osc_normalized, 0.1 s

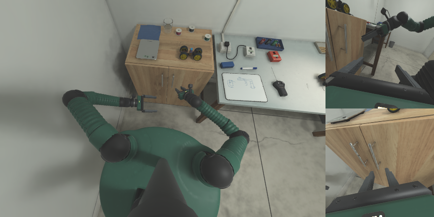R 589 -24 697, 67 43 -61, 54 -84 -1, 38. L 420 143 682, 25 -93 -27, -96 -27 2, 110. Base. Camera 88 12 1493, 35 7 -93, 20 -98 0

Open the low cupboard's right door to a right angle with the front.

[0.089, 0.091, -0.023, 0.001, -0.002, -0.025, 0.31, -0.001, 0.002, -0.001, 0.000, 0.000, 0.000, -1.00, 0.000, 0.000, 0.000]
